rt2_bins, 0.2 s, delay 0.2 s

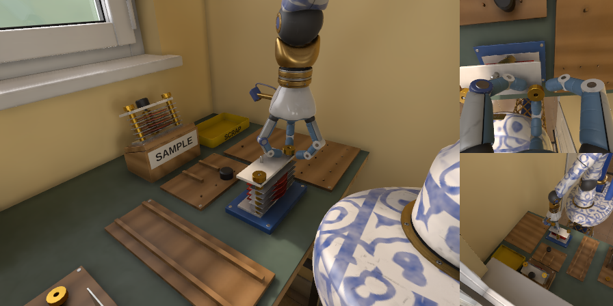R 357 -97 87, 0 0 -100, -57 -82 0, 34, tips 0 -25 133, 21 12 132, -21 12 133. Base. Camera 149 348 365, 56 -67 -49, -78 -62 -5

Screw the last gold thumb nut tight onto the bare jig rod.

0 128 128 128 128 128 218 195 128 128 128 128 128 128 128 128 128 128 128 128
